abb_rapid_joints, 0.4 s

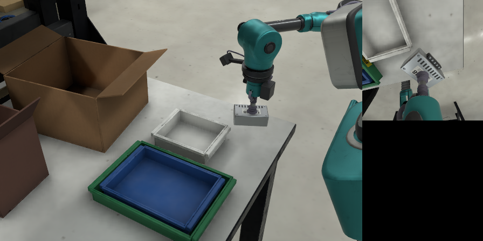R joints 129 66 -93 119 -83 93 -124, 353 -212 90, 0 0 -100, -5 -100 0, 0. Torso joints 368. Camera 105 535 642, 41 -69 -60, -86 -51 0
MoveAbsJ [129.0,65.5,-93.3,119.1,-83.2,93.2,-123.5], vmax, fine, tool0;
g_MoveTo 0.0;
Set_torso [368.5];

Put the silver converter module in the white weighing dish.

MoveAbsJ [127.1,56.9,-93.4,110.6,-83.7,92.1,-115.4], vmax, fine, tool0;
Set_torso [375.9];
